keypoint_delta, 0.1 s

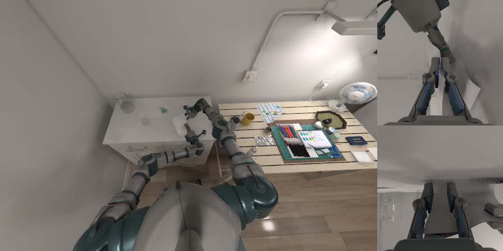R -60 837 564, -75 60 -28, 36 0 -93, 24. L -17 805 498, -37 17 91, 17 98 -11, 2. Base. Head -15 58. Camera 1699, 0 85 53, 100 0 0

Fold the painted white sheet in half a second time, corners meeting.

R511480502514521508519521500 L501500500499496501500505500 B500500500 E501500
